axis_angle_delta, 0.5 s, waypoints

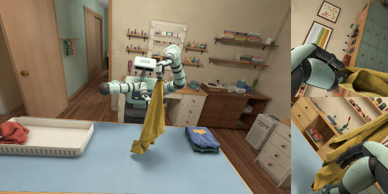R 439 34 1042, 41 11 -91, 87 24 42, 43, tips 13 11 104, 18 67 105, 3 67 105. L 644 39 1337, 49 1 -87, -67 64 -37, 0, tips 15 -42 100, 19 -50 106, 4 -41 103. Base. Camera 1271 -110 1514, -91 12 -41, 8 99 11

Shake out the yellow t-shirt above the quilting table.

right position: 0.0 0.0 0.0; thumb: 0.0 0.0 0.0; index: 0.0 0.0 0.0; middle: 0.0 0.0 0.0
left position: 0.0 0.0 0.0; thumb: 0.3 -2.6 -1.8; index: -0.3 2.9 -1.6; middle: 0.0 0.7 -0.5
